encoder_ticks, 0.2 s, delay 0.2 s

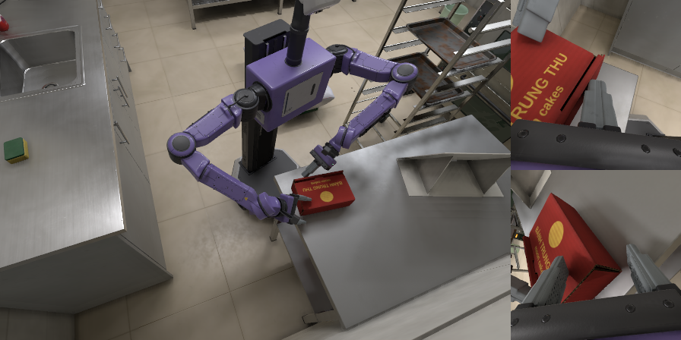R joints 82 89 83 115 123 47 -40, 478 -260 863, 34 75 -57, 52 -65 -54, 79. L joints 102 20 69 113 97 23 -16, 367 -154 877, -5 -76 -64, -100 6 0, 0. Torso joints 658. Base. Camera 660 -674 1802, -40 34 -85, 60 80 3
2978,3058,2992,3353,3450,2584,1596,79,3213,2276,2828,3333,3151,2313,1865,0,658,0,0,2048

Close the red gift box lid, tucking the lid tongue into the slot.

2996,3043,2995,3397,3398,2552,1425,79,3202,2271,2839,3323,3164,2327,1835,0,658,0,0,2048
